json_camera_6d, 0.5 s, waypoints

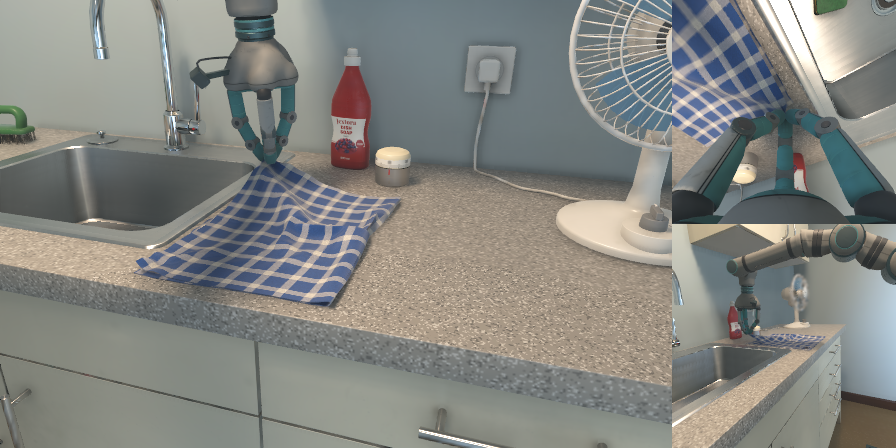R -112 -123 866, 5 87 48, -19 -47 86, 0, tips 0 -8 181, 10 7 181, -4 5 179. Camera 1202, 1 -92 -39
{"arm": {"position": [-0.112, -0.123, 0.866], "rotation": [-0.981, 0.135, -0.142, -0.190, -0.467, 0.863], "gripper": 0.000, "thumb": [0.000, -0.008, 0.181], "index": [0.010, 0.007, 0.181], "middle": [-0.004, 0.005, 0.179]}}

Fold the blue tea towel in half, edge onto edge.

{"arm": {"position": [-0.116, -0.138, 0.857], "rotation": [-0.979, 0.154, -0.133, -0.192, -0.480, 0.856], "gripper": 0.004, "thumb": [0.000, 0.009, 0.171], "index": [-0.012, -0.006, 0.167], "middle": [0.011, -0.007, 0.167]}}
